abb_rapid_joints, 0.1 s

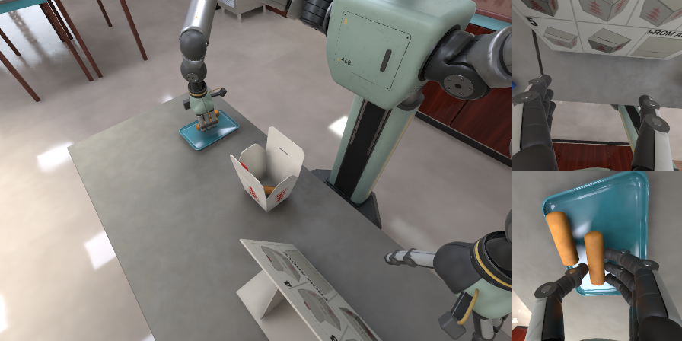R joints 120 48 -133 107 -73 9 60, 499 -357 885, -2 -14 -99, 12 98 -14, 23, tips 0 -22 144, 23 19 146, 0 19 146, -23 19 147. L joints -24 143 12 94 -61 44 -146, 517 448 1069, 0 0 -100, 0 -100 0, 126, tips 0 76 145, 23 -74 147, 0 -74 147, -23 -74 147. Torso joints 678. Base. Camera 789 358 1531, -36 -50 -79, -78 62 -4
T_ROB_R: MoveAbsJ [120.3,48.2,-133.4,107.1,-72.5,9.0,60.1], vmax, fine, tool0;
T_ROB_R: g_MoveTo 23.4;
T_ROB_R: Set_thumb [0.0,-21.7,144.5];
T_ROB_R: Set_index [23.0,19.0,146.1];
T_ROB_R: Set_middle [0.0,19.4,146.5];
T_ROB_R: Set_ring [-23.0,19.2,146.6];
T_ROB_L: MoveAbsJ [-24.4,142.5,11.7,94.3,-61.0,44.3,-146.1], vmax, fine, tool0;
T_ROB_L: g_MoveTo 126.1;
T_ROB_L: Set_thumb [0.0,75.7,144.9];
T_ROB_L: Set_index [23.0,-74.1,146.5];
T_ROB_L: Set_middle [0.0,-74.1,146.5];
T_ROB_L: Set_ring [-23.0,-74.1,146.5];
Set_torso [677.8];
Set_base [0.0,0.0,0.0];

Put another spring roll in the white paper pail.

T_ROB_R: MoveAbsJ [122.5,47.4,-131.5,107.9,-75.3,11.9,61.8], vmax, fine, tool0;
T_ROB_R: g_MoveTo 8.6;
T_ROB_R: Set_thumb [0.0,-17.4,143.1];
T_ROB_R: Set_index [23.0,17.3,145.9];
T_ROB_R: Set_middle [0.0,18.3,145.7];
T_ROB_R: Set_ring [-23.0,17.2,146.1];
Set_base [0.0,0.1,0.0];
